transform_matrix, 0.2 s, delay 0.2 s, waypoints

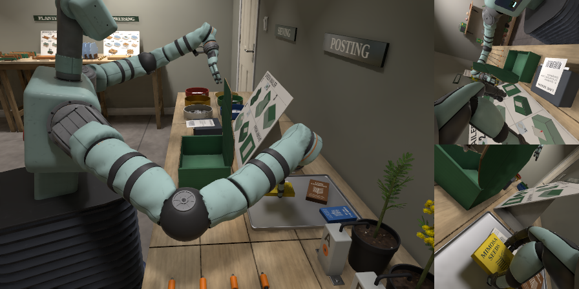R 544 -370 883, 0 0 -100, 46 89 0, 48, tips 13 8 105, 18 68 105, 3 69 105. L 629 175 1062, 35 -19 -92, 47 88 0, 81, tips 13 10 103, 18 -89 104, 4 -89 105. Base. Camera 113 -863 1318, 40 81 -44, 90 -44 1
right matrix: -0.889 0.459 0.001 0.544 0.459 0.889 -0.003 -0.370 -0.002 -0.002 -1.000 0.883; gripper: 0.048; thumb: 0.013 0.008 0.105; index: 0.018 0.068 0.105; middle: 0.003 0.069 0.105
left matrix: -0.813 0.469 0.346 0.629 0.430 0.883 -0.186 0.175 -0.393 -0.003 -0.920 1.062; gripper: 0.081; thumb: 0.013 0.010 0.103; index: 0.018 -0.089 0.104; middle: 0.004 -0.089 0.105
base: 0.000 0.000 0.000

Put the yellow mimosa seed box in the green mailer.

right matrix: -0.889 0.459 0.001 0.485 0.459 0.889 -0.003 -0.370 -0.002 -0.002 -1.000 0.899; gripper: 0.034; thumb: 0.015 0.033 0.101; index: 0.017 0.052 0.103; middle: 0.003 0.060 0.104
left matrix: -0.813 0.469 0.346 0.629 0.430 0.883 -0.186 0.175 -0.392 -0.003 -0.920 1.062; thumb: 0.013 0.010 0.104; index: 0.018 -0.089 0.105; middle: 0.004 -0.090 0.105
base: 0.000 0.000 0.001
